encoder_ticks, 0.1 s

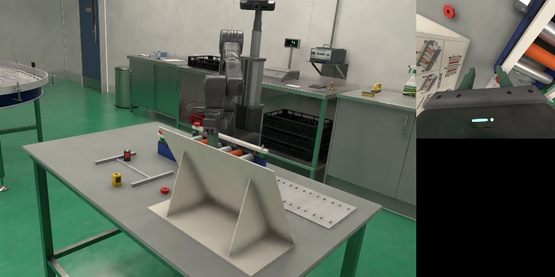R joints -45 50 53 2 74 104, 565 419 146, 2 7 -100, -86 -50 -5, 49. Torso joints 456. Base. Camera 1420 1218 569, -68 -66 -31, -71 71 6
1540,2618,2646,2075,2887,3228,49,456,0,0,2048

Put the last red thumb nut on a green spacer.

1552,2625,2635,2077,2884,3113,43,456,0,0,2048
